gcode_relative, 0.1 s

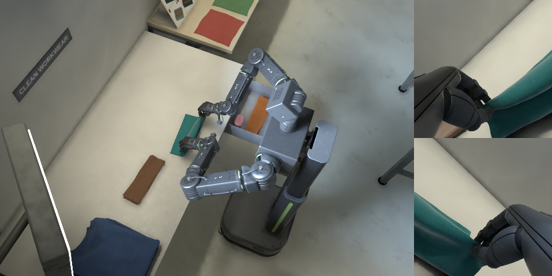R 500 -165 875, 30 0 -95, 95 0 30, 0, tips 13 34 103, 18 47 106, 4 46 106, -11 39 103, -23 41 92. L 502 46 874, 31 0 -95, -95 0 -31, 3, tips 14 -35 102, 18 -51 105, 3 -51 104, -11 -47 102, -24 -48 92. Base. Camera 85 891 2641, 16 -46 -87, -92 -39 3

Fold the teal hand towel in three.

T1 G91 G1 X-5.6 Y0.3 Z-9.1 A0.0 B1.0 C0.0 S0.0
T2 G91 G1 X-6.6 Y-0.2 Z-9.3 A0.0 B1.3 C0.0 S0.0
